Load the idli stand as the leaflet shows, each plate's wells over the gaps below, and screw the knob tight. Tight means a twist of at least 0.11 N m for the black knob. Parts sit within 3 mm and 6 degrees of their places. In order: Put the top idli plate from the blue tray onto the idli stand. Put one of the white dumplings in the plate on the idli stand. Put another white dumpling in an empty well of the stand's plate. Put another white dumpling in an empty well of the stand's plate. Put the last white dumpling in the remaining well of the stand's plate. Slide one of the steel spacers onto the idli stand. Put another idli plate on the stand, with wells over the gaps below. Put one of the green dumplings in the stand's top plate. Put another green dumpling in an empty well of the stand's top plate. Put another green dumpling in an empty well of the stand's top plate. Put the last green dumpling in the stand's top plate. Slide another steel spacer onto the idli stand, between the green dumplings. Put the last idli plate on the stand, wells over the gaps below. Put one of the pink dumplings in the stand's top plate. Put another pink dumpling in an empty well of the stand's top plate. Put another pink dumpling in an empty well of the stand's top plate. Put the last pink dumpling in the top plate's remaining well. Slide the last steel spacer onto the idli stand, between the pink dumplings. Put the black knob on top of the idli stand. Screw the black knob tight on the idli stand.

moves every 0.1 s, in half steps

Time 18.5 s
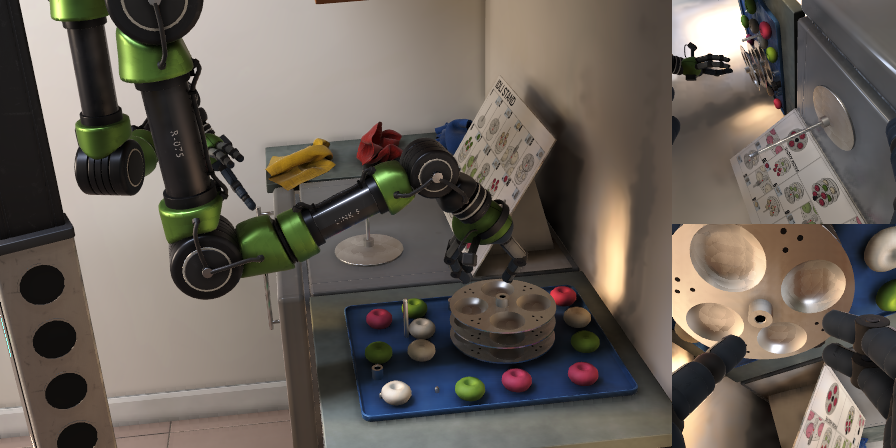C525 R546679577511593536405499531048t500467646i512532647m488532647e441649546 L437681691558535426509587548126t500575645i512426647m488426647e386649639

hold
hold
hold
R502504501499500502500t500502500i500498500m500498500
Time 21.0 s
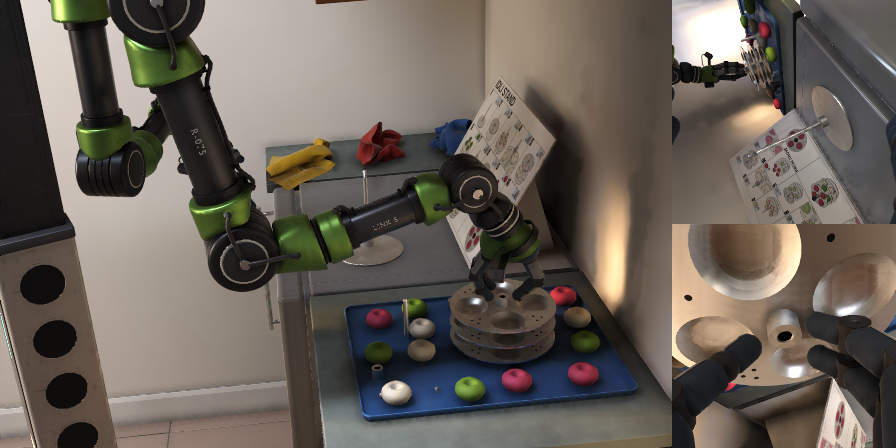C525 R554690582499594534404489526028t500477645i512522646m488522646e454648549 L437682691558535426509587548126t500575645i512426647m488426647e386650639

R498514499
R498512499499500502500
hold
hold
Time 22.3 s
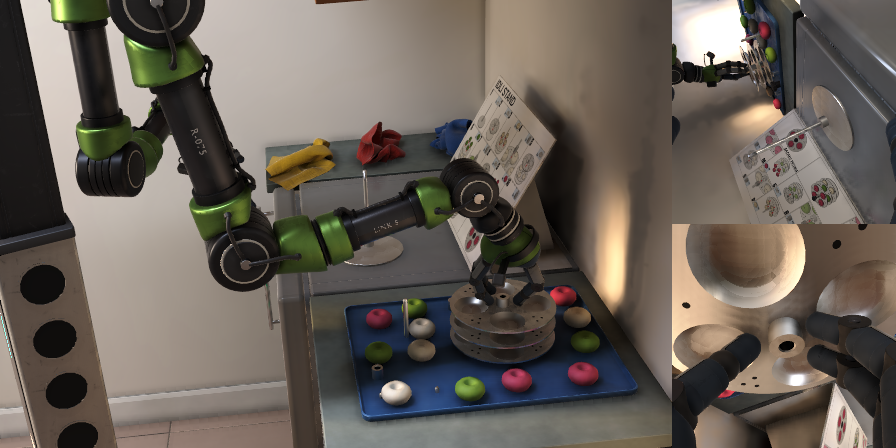C525 R554692582498594534404489526028t500477646i512522646m488522646e454648549 L437682691558535426509587548126t500575645i512426647m488426647e386650639

R497500498
Rt500502499i500496500m500496500
Ri500495500m500495500
hold
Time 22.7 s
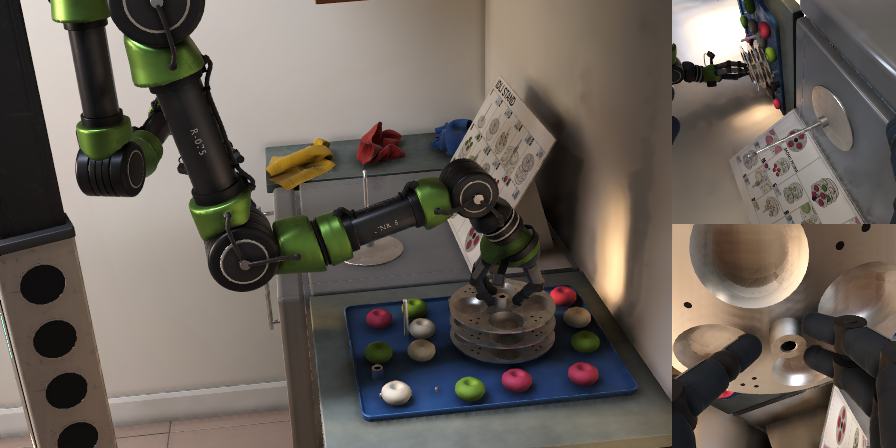C525 R554692581498594534404489526024t500478645i512519647m488519647e454648549 L437682691558535426509587548126t500575645i512426647m488426647e386650639

Rt500501500i500495500m500495500
R498498499i500495500m500495500
Ri500501500m500495500
Rt500503499i500499499m500499499
Rt500506498i500497498m500497498
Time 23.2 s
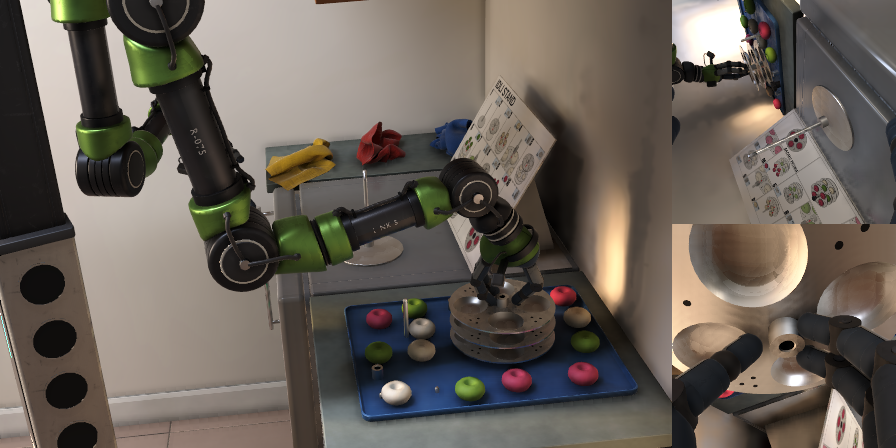C525 R554692581498594534404489526021t500478645i512516646m488515647e454648549 L437682691558535426509587548126t500575645i512426647m488426647e386650639

Rt500507498i500495499m500497498
hold
hold
Rm500498500
Ri500497499
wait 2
Rt500506498i500495498m500496498
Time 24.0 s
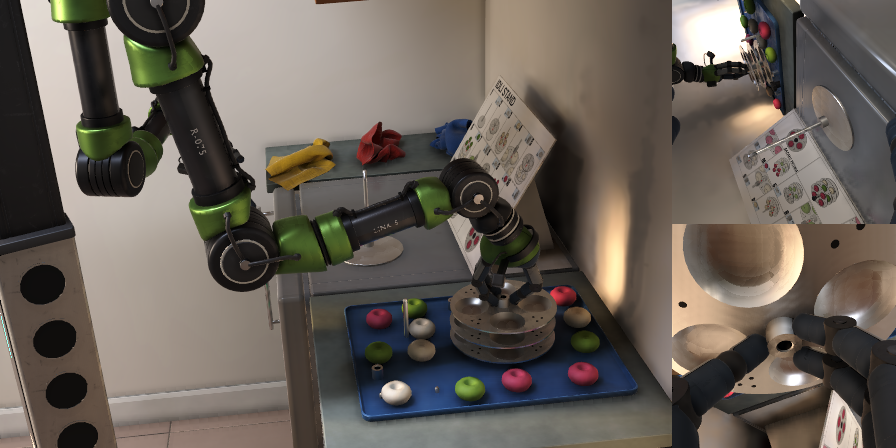C525 R554692581498594534404489526014t500482644i512514646m488513646e454648549 L437682691558535426509587548126t500575645i512426647m488426647e386650639

Rt500509497i500492497m500493498
R498496499
R498494499i500492497
R498490499t500509497i500491497
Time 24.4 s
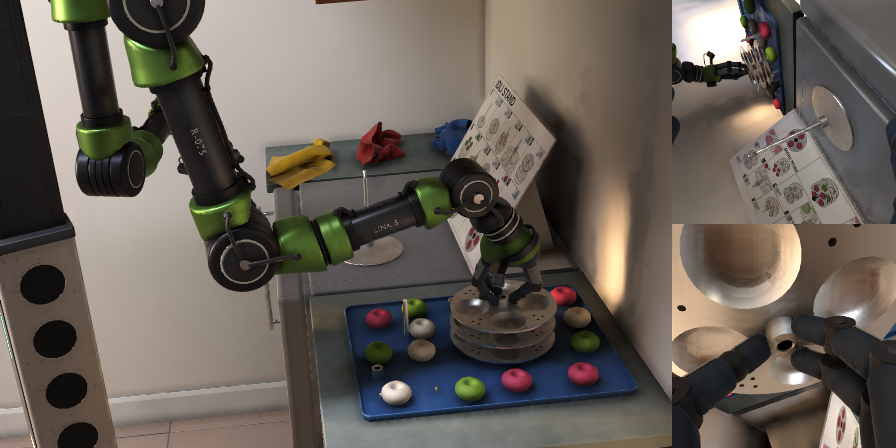C525 R554692581498594534404489526011t500484644i512513646m488511645e454648549 L437682691558535426509587548126t500575645i512426647m488426647e386650639

R498488499
R498484499
R498480499i500489496
R498474499
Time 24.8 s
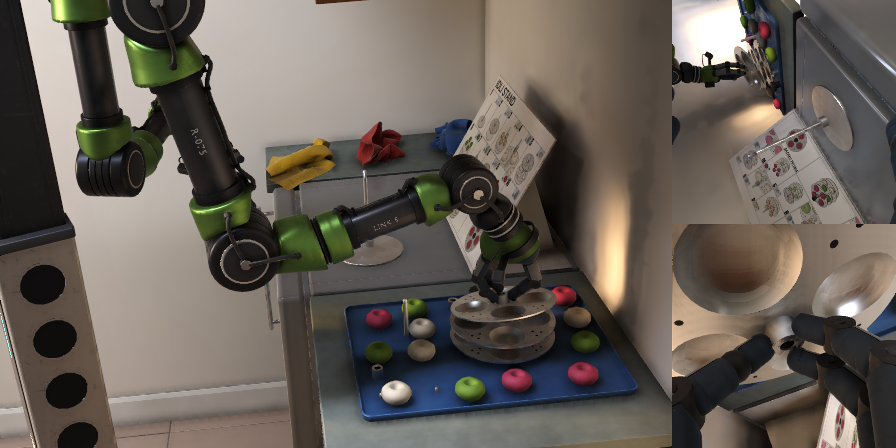C525 R554690581498594534404489526008t500485644i512513646m488509645e454648549 L437682691558535426509587548126t500575645i512426647m488426647e386650639

R497472498
R497468498t500508497m500496499
R497468498t500510496i500487495m500495498
R498470499t500512495i500486494m500494497
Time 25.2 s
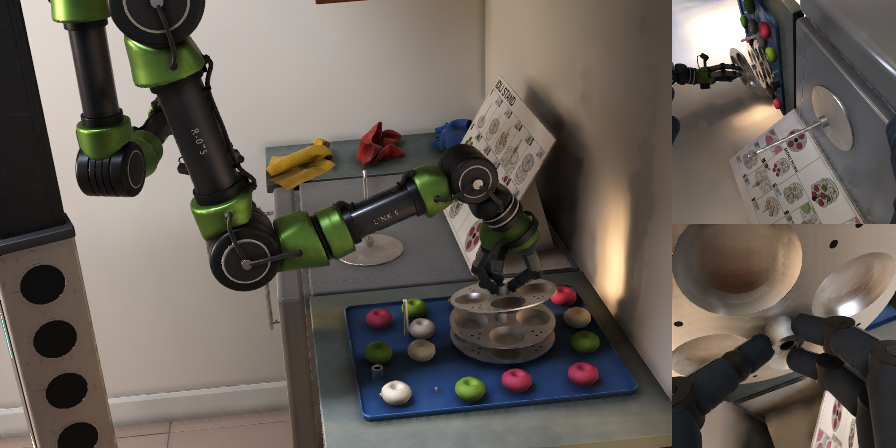C525 R553685581498594534404489526008t500486644i512513646m488508645e454648549 L437682691558535426509587548126t500575645i512426647m488426647e386650639

R498474499i500485494m500493497
hold
hold
hold
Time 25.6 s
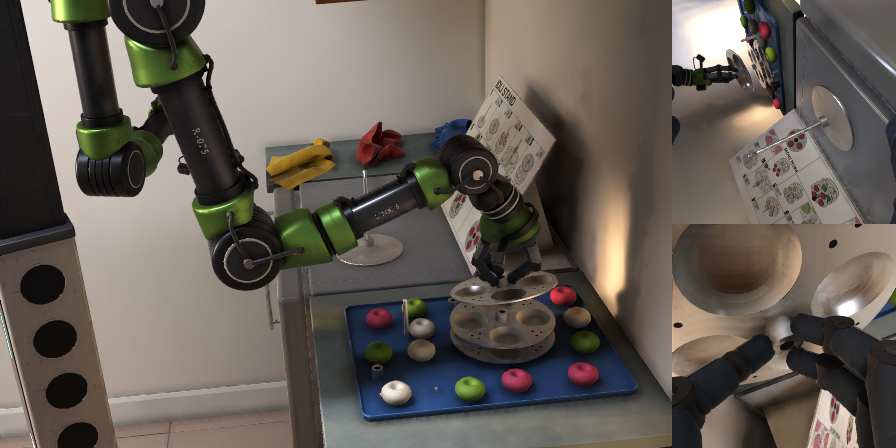C525 R553683581498594534404489526008t500486643i512513646m488508645e455648549 L437682691558535426509587548126t500575645i512426647m488426647e386650639

hold
R499500497502500501500
R499502497503500502500
R499506497507500504500
R499508497510500503500
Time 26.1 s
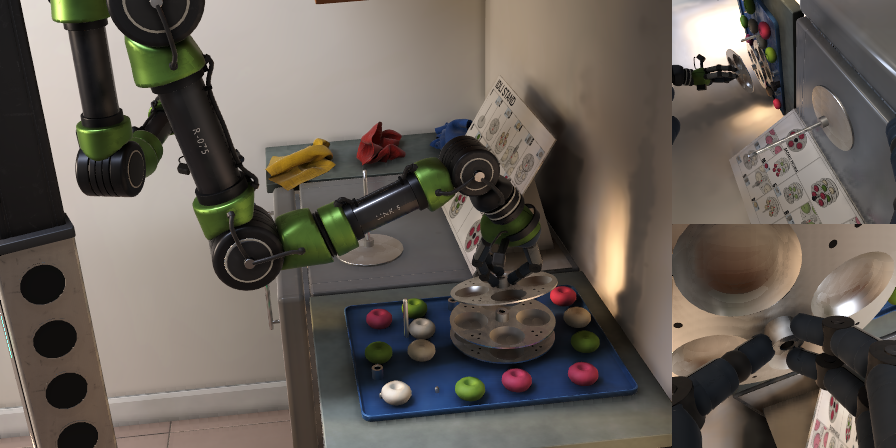C525 R553683581497593536404487526008t500486643i512513646m488508645e455648549 L437682691558535426509587548126t500575645i512426647m488426647e386650639

R499512497513500505500
R499514497515500506500
R499518497516500507500
R500520496518500509500
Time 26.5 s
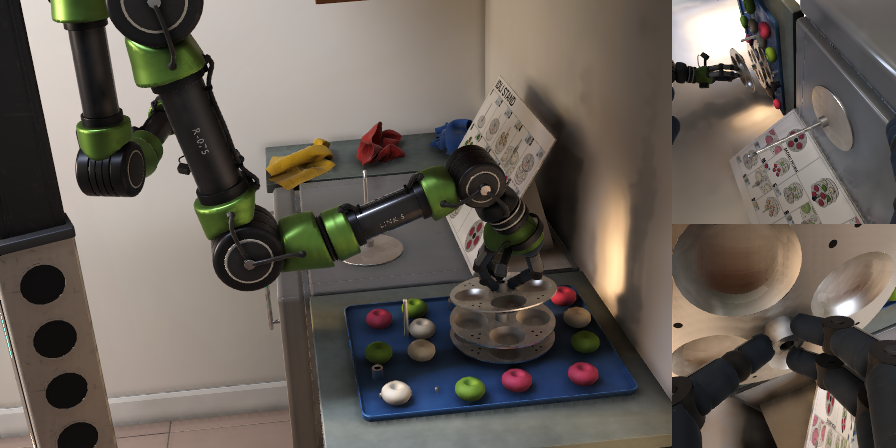C525 R553685581494590542405482525008t500486643i512513646m488508645e456648548 L437682691558535426509587548126t500575645i512426647m488426647e386650639

R500520496518500509500
R500520496518500509500
R500518496516500507500
R500516496513500505500
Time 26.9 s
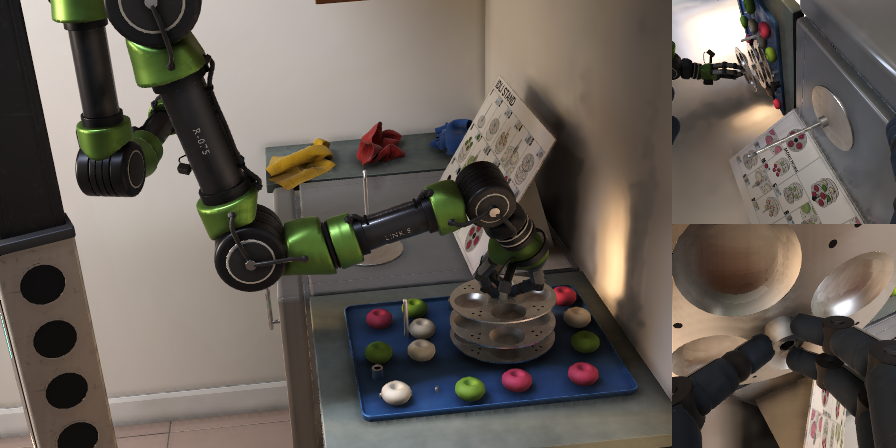C525 R554689581490586551406476522008t500486643i512513646m488508645e457647548 L437682691558535426509587548126t500575645i512426647m488426647e386650639

R499512497511500504500
R500510500
R500506500505500503500i500484493
R498502499
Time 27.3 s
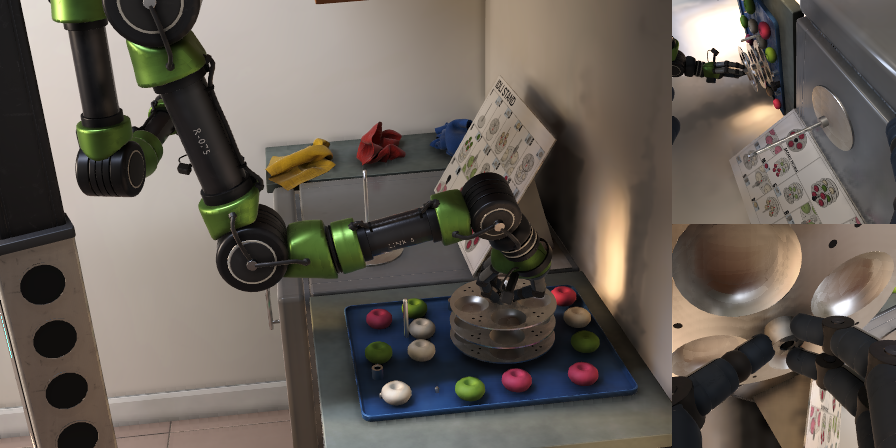C525 R554691581488583555406472521008t500486643i512512646m488508645e458647547 L437682691558535426509587548126t500575645i512426647m488426647e386650639

hold
hold
hold
R498500499
hold
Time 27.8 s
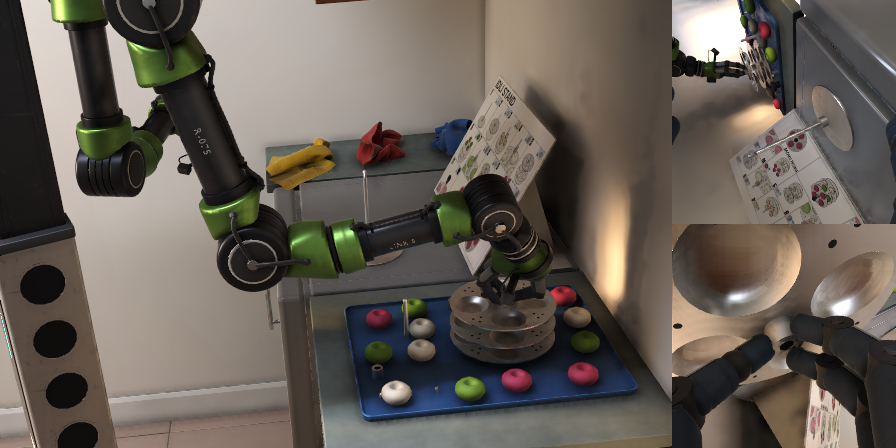C525 R554691581488582555406472521007t500486643i512512646m488508645e458647547 L437682691558535426509587548126t500575645i512426647m488426647e386650639

R498502499
R497502498
R497502498
hold
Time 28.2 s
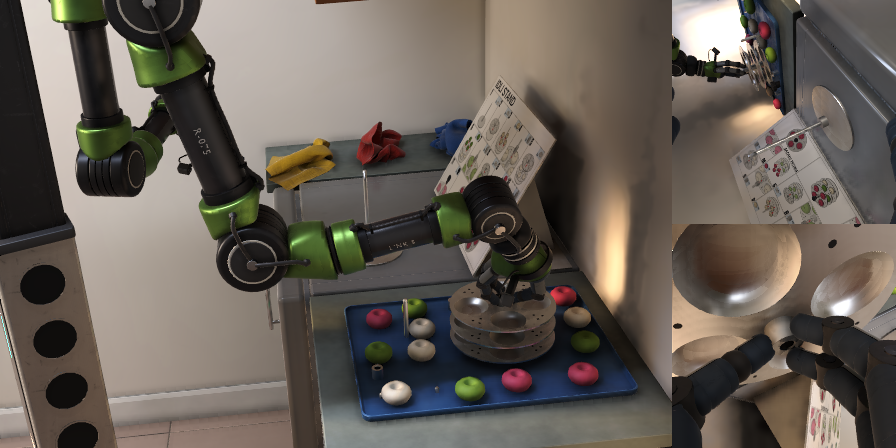C525 R554692581488582555406472521007t500486643i512512646m488508645e458647547 L437682691558535426509587548126t500575645i512426647m488426647e386650639

R498500499
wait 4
R498500499t500508497i500488495m500495498
Rt500503499i500496498m500498499
Rt500499500i500501500m500501500
Rt500499500i500501500m500502500
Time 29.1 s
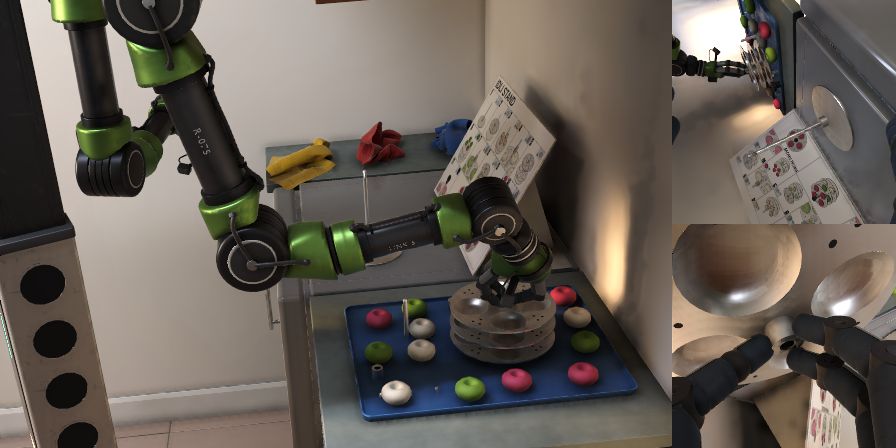C525 R554692581488582555406472521010t500485644i512514646m488509645e458647547 L437682691558535426509587548126t500575645i512426647m488426647e386650639

Rm500501500
Rt500499500i500501500m500502500
R497498501t500498500m500502500
Ri500501500
Rt500496500i500503499m500503500
R498496499t500496500
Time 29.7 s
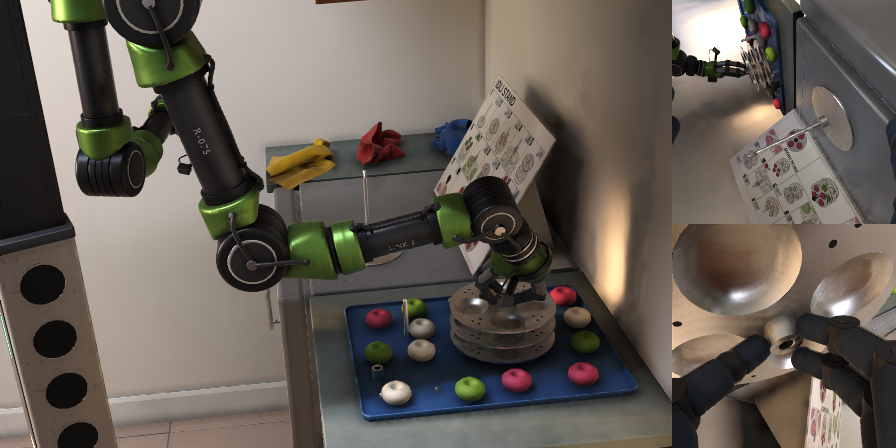C525 R554692581488582555406472521015t500482643i512516646m488512645e458647547 L437682691558535426509587548126t500575645i512426647m488426647e386650639

Rt500494500i500504500m500504500
R498494499t500492501i500505501m500508501
R498492499t500491502m500509501
R498494499497500498500t500492502
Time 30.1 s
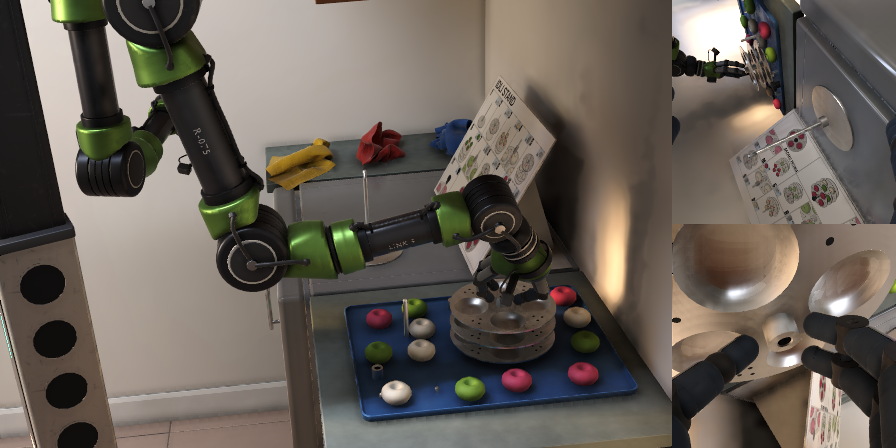C525 R554691581488582555406472521029t500474645i512521646m488519646e458647547 L437682691558535426509587548126t500575645i512426647m488426647e386650639

R498496499494500499500t500493502i500502500
R498498499488500497500t500502501
R499498502483500497500t500505500
R498496503476500493500
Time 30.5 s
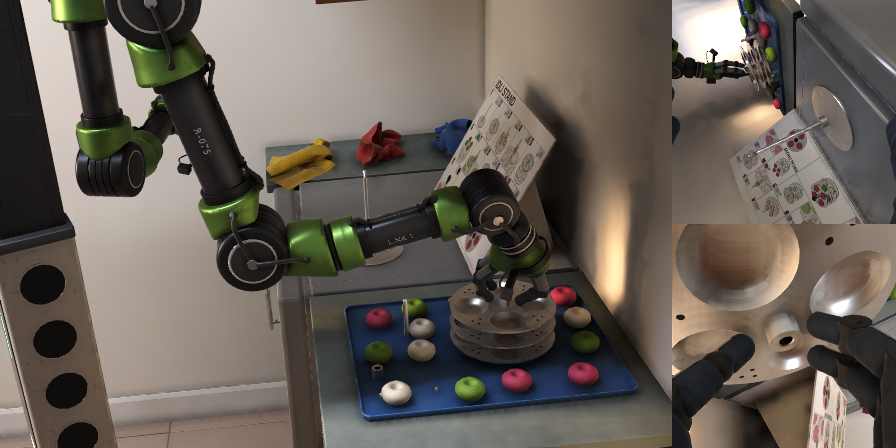C525 R554691581489586550406474523031t500474646i512522646m488522646e458647548 L437682691558535426509587548126t500575645i512426647m488426647e386650639

R497496505472500493500
R497498505466500491500t500502500
R497498505461500491500t500501500m500501500
R497498505458500492500
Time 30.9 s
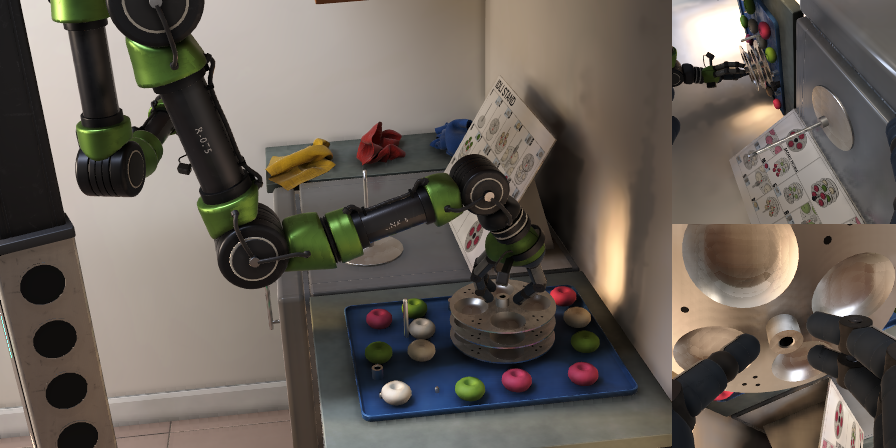C525 R554691581493594533405483527029t500476646i512522646m488522646e457647549 L437682691558535426509587548126t500575645i512426647m488426647e386650639

R497496505457500491500
R499496506459500490500
R499496506461500491500
R499498506467502492500
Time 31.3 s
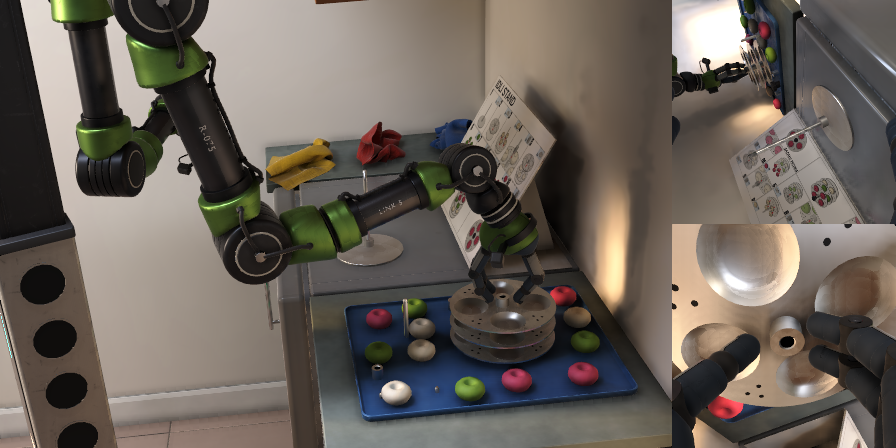C525 R554691582498599512405494529029t500476646i512522646m488523646e457647552 L437682691558535426509587548126t500575645i512426647m488426647e386650639

R498498503473502495500
R499498502480500495500
R500498500486500496500
hold
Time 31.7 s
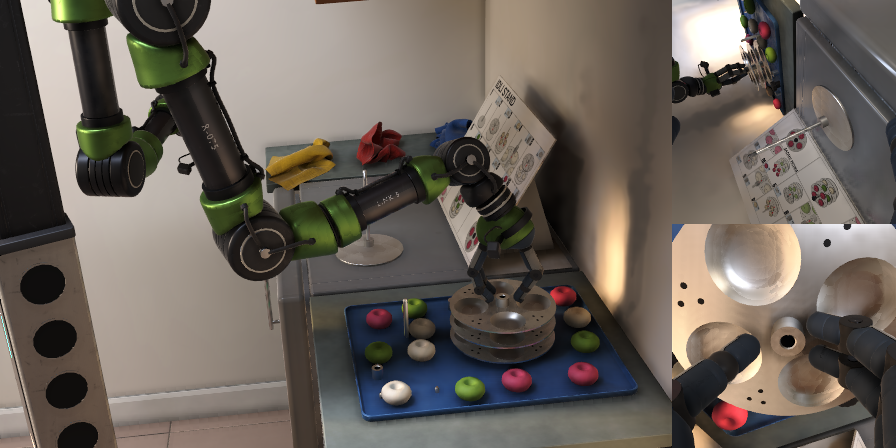C525 R554691582500600501405500530029t500476646i512522646m488523646e458647554 L437682691558535426509587548126t500575645i512426647m488426647e386650639

R498498499
hold
hold
R498502499
R496506500
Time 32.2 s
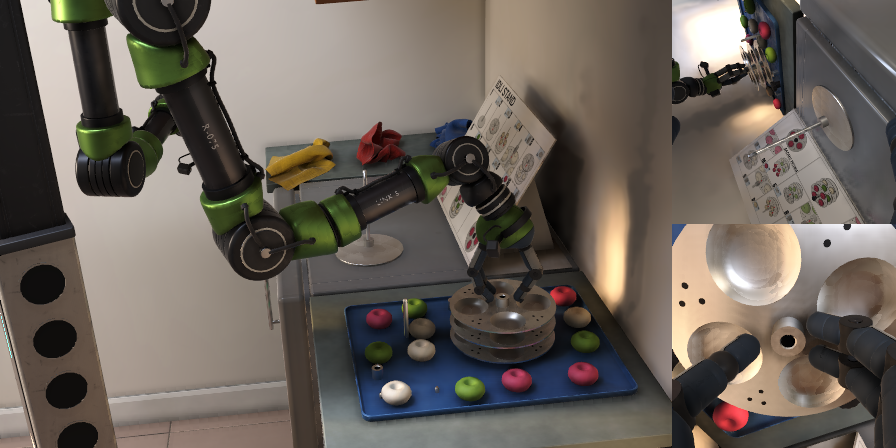C525 R554691582500600500405500530029t500476646i512522646m488523646e458647554 L437682691558535426509587548126t500575645i512426647m488426647e386650639

R496508500
R496506500
hold
hold
Rt500504500i500496500m500497500
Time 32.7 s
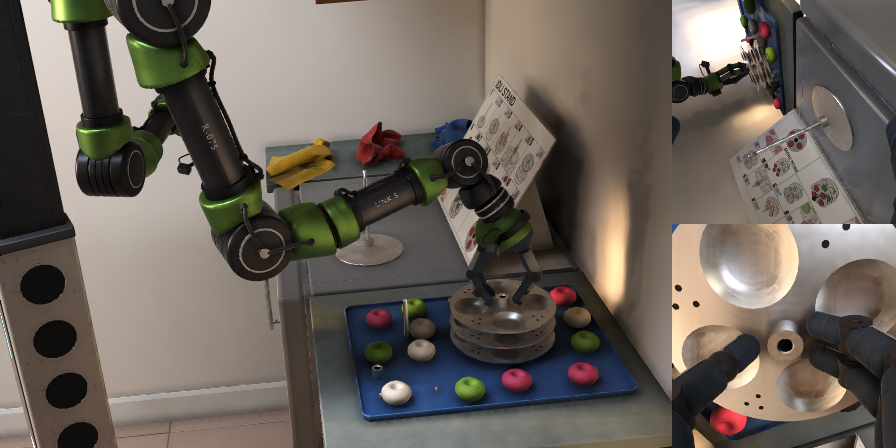C525 R553692582500600500405500530029t500476646i512522646m488523646e457647554 L437682691558535426509587548126t500575645i512426647m488426647e386650639

Rt500505500m500496500
Rt500505500i500496500
Rt500505500i500495500m500496500
Rt500505500m500496500
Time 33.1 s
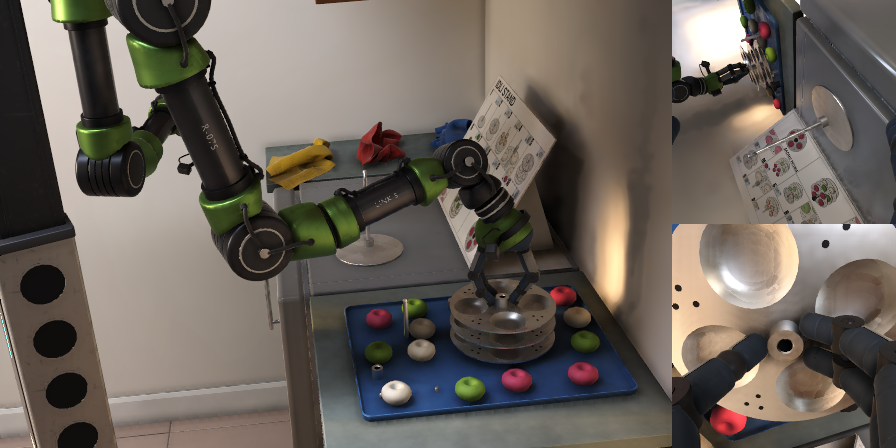C525 R553692582500600500405500530019t500482646i512517646m488518646e457647554 L437682691558535426509587548126t500575645i512426647m488426647e386650639

Rt500505500i500496500m500496500
Rt500501500i500495500m500496500
Rt500499500i500498500m500496500
Ri500501500m500496500
Rm500495500
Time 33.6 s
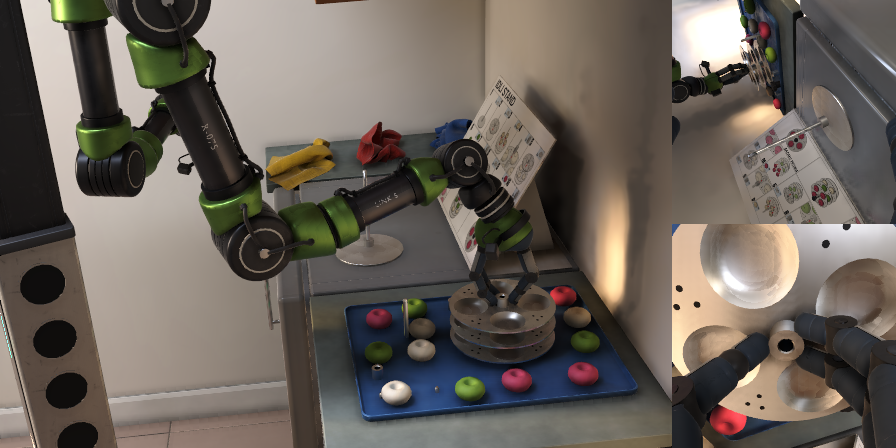C525 R553692582500600500405500530015t500483646i512515647m488514647e457647554 L437682691558535426509587548126t500575645i512426647m488426647e386650639

R498500499t500505498i500497499m500499499
Rt500508497i500494498m500498498
Rt500506498i500495499m500500499
Rm500498499
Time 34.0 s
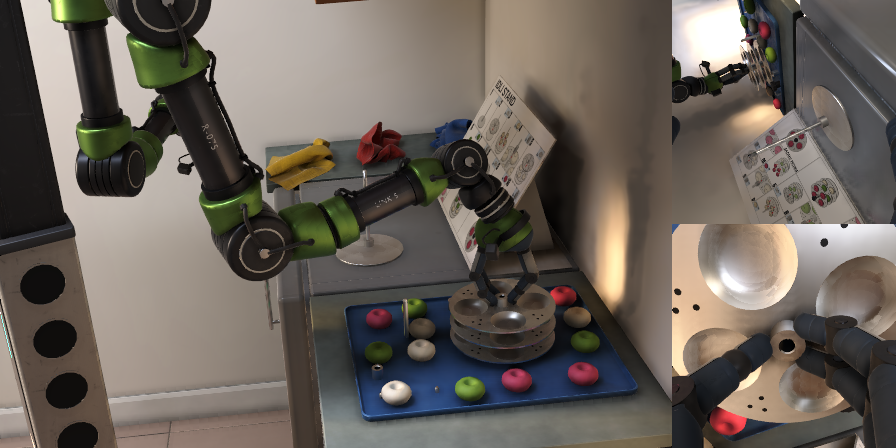C525 R553692582500600500405500530013t500485645i512515647m488514646e457647554 L437682691558535426509587548126t500575645i512426647m488426647e386650639

Rm500497499
Rt500505499i500495499m500496499
R498496499i500495498
R498494499m500497499
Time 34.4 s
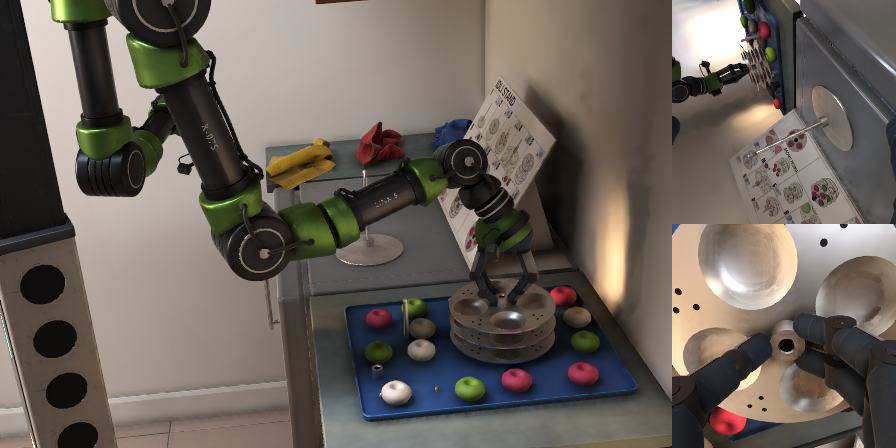C525 R553692582500600500405500530012t500485645i512514647m488514646e457647554 L437682691558535426509587548126t500575645i512426647m488426647e386650639

R498490499
R498486499
R498480499
R498476499
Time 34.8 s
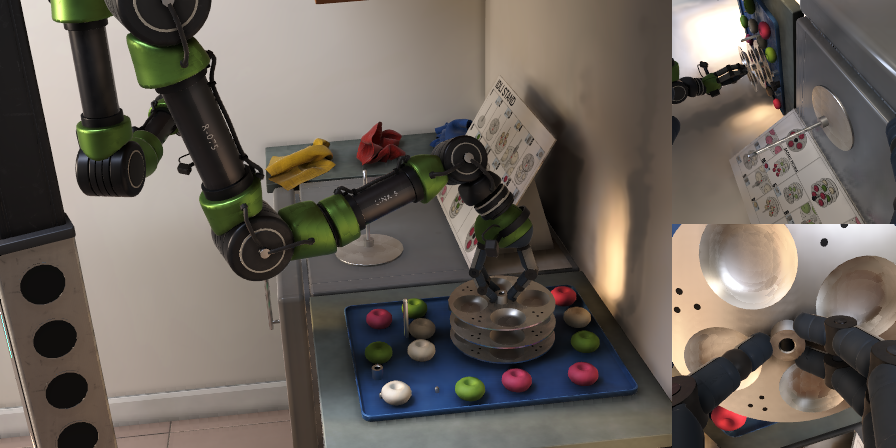C525 R553690582500600500405500530012t500485645i512514647m488514646e457647554 L437682691558535426509587548126t500575645i512426647m488426647e386650639

R500470500
R500466500i500495498
R500464500t500506498i500494498m500496499
R498466499t500507497i500493498
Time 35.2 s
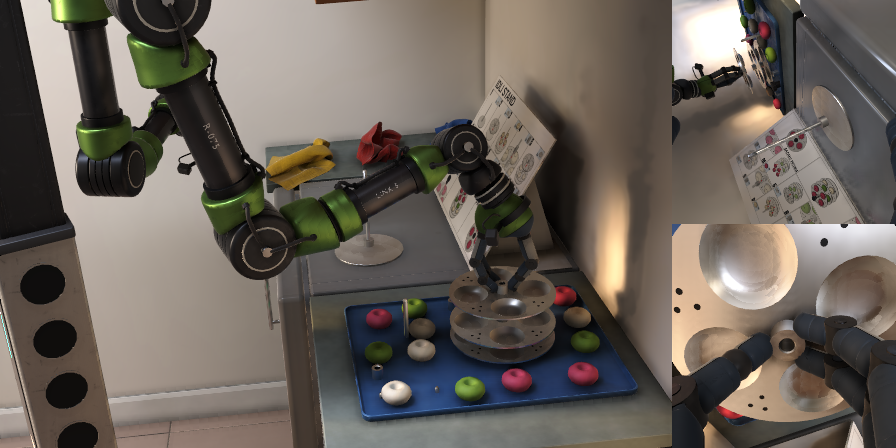C525 R553685582500600500405500530012t500485645i512514646m488514646e458647554 L437682691558535426509587548126t500575645i512426647m488426647e386650639

R498472499m500495498
R498478499
hold
R498492499
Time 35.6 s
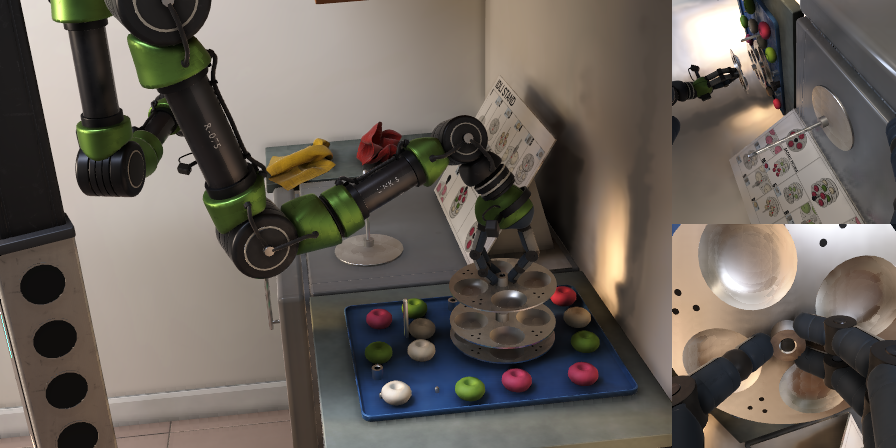C525 R554682583500600500405500530011t500485645i512514647m488513646e459647555 L437682691558535426509587548126t500575645i512426647m488426647e386650639

hold
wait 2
R496494502
R493488508
R491478515
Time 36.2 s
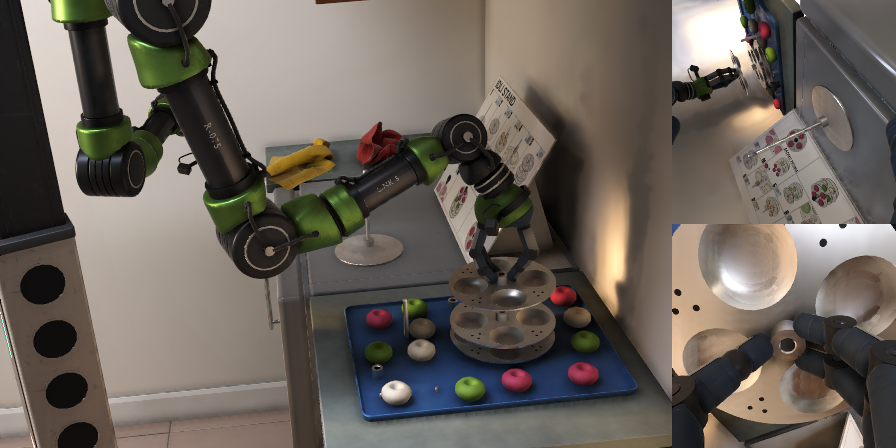C525 R553682583500600500405500530011t500485645i512514647m488513646e459647555 L437682691558535426509587548126t500575645i512426647m488426647e386650639

R487468522499500502500
R483458532
R476450540
R469440552
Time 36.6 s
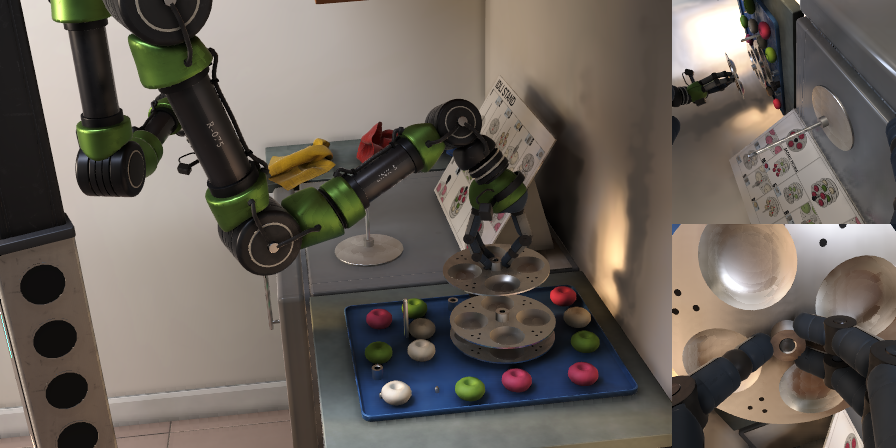C525 R551676587500600500405500530011t500485645i512514647m488513646e460646557 L437682691558535426509587548126t500575645i512426647m488426647e386650639

R462434564
R455430576499500502500
R450432584499502502500
R446440594
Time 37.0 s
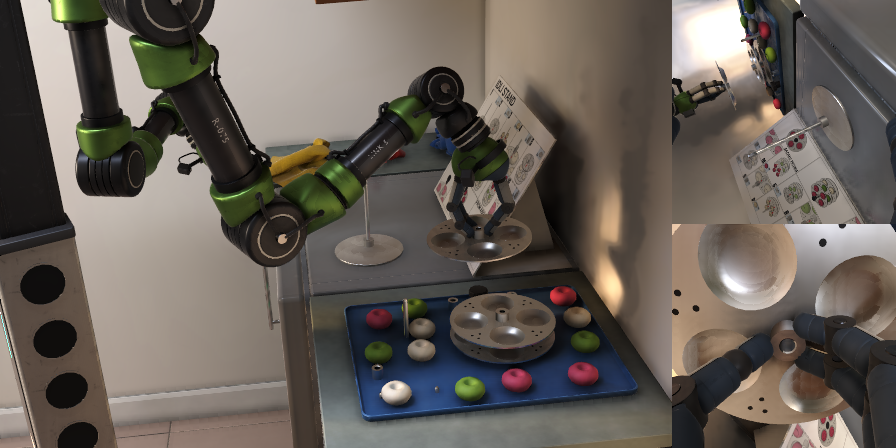C525 R545666598500600499405500530011t500485645i512514647m488513646e462645561 L437682691558535426509587548126t500575645i512426647m488426647e386650639

R442450601
R438462608501500503500i500492497
R435470610
R432480611
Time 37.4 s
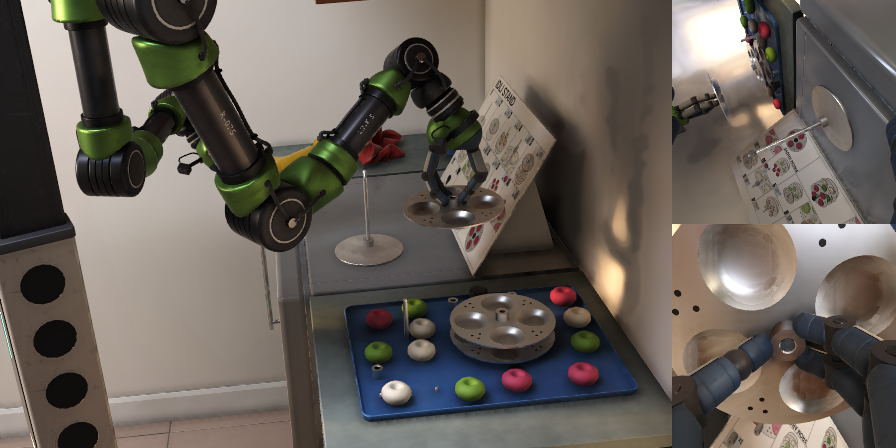C525 R536659615499600499405499531011t500485645i512514647m488513646e463643569 L437682691558535426509587548126t500575645i512426647m488426647e386650639

R431488612499502502500
R429494611
R429496611499502502500
R427496610
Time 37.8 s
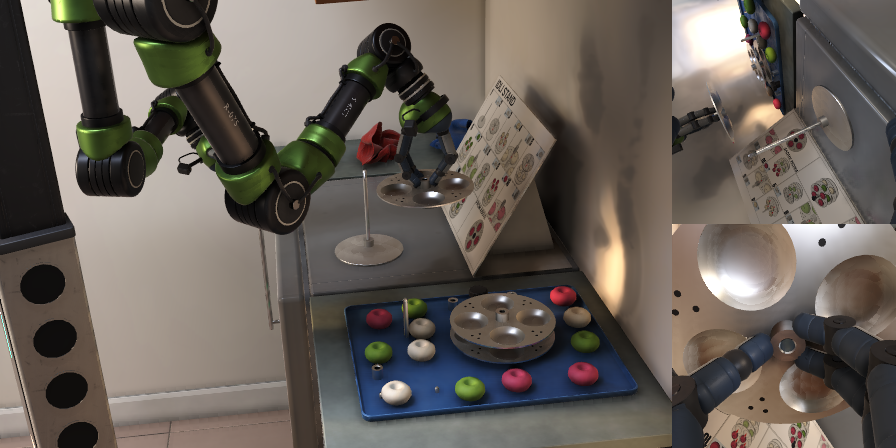C525 R525658632498600498405499532011t500485645i512514647m488513646e462640578 L437682691558535426509587548126t500575645i512426647m488426647e386650639

R428496609501500503500
R430496610
R432498606501500503500
R436500604501502503500
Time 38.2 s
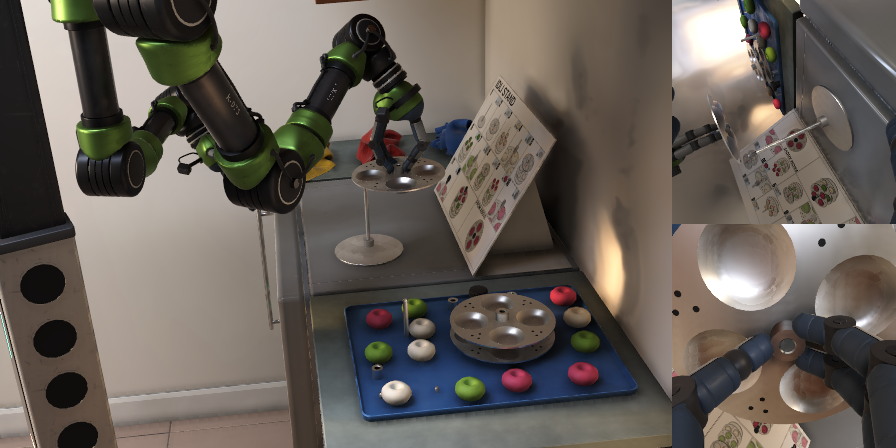C525 R514658650497600498405498532011t500485645i512514647m488513646e460637587 L437682691558535426509587548126t500575645i512426647m488426647e386650639

R437502598
R443504587
R451506575
R459508562
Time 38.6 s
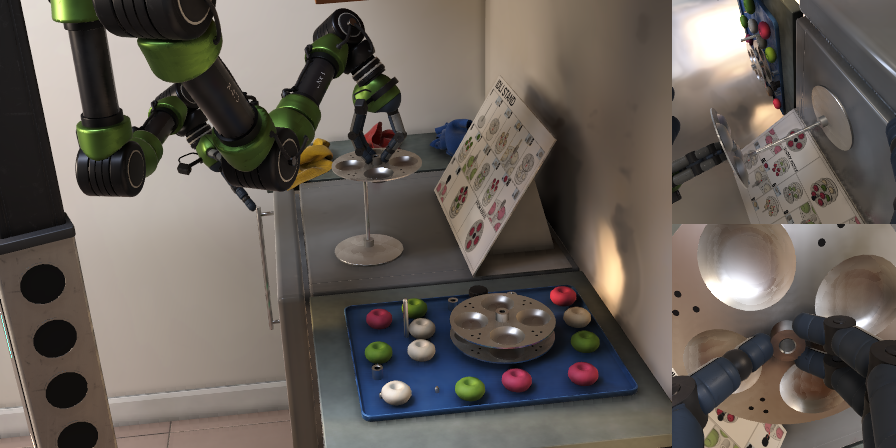C525 R505659665496600498406497533011t500485645i512514647m488513646e459632597 L437682691558535426509587548126t500575645i512426647m488426647e386650639

R466508550
R474508536
R483506525
R490502513
